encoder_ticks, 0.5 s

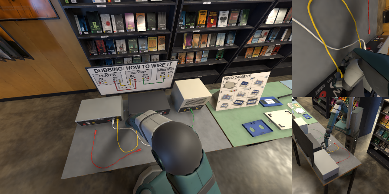R joints -90 39 108 3 -84, 88 565 36, 60 35 -72, -80 36 -49, 14, tips 17 26 107, 17 67 108, 6 43 74. Torso joints 665. Base. Head 57 51. Camera -19 237 750, 34 52 -78, 84 -54 0
1020,2492,3280,2084,1087,14,17,26,107,17,67,108,6,43,74,665,0,0,2048,2699,2634

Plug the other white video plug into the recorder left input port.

1013,2446,3273,2172,1163,14,17,26,107,17,67,108,6,43,75,665,0,0,2048,2699,2634
